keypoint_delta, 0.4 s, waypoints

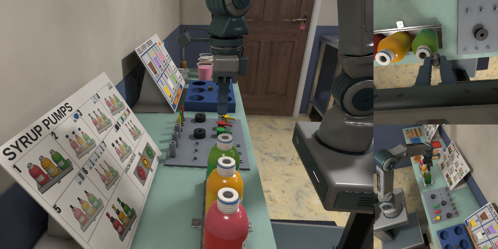R 79 234 552, 0 100 0, 10 0 99, 14. Camera 1265, 0 45 89, 100 0 0

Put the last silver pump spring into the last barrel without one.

R491472347502499504501499495
